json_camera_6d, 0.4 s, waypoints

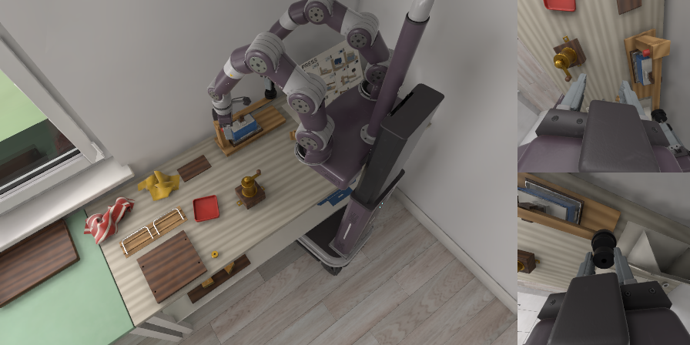R 53 -405 1490, 7 51 86, 44 -79 43, 37. L -118 -171 1300, 7 50 86, -8 -86 51, 62. Base. Camera 1345, -7 -50 -86
{"right": {"position": [0.053, -0.405, 1.490], "rotation": [-0.897, -0.345, 0.277, 0.437, -0.789, 0.432], "gripper": 0.037}, "left": {"position": [-0.118, -0.171, 1.300], "rotation": [-0.994, 0.108, 0.020, -0.083, -0.858, 0.508], "gripper": 0.062}, "base": [0.000, 0.000, 0.000]}

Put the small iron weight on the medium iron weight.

{"right": {"position": [0.052, -0.395, 1.510], "rotation": [-0.897, -0.349, 0.271, 0.437, -0.795, 0.421], "gripper": 0.025}, "left": {"position": [-0.123, -0.134, 1.303], "rotation": [-0.994, 0.108, 0.020, -0.083, -0.858, 0.507], "gripper": 0.062}, "base": [-0.001, 0.000, 0.000]}
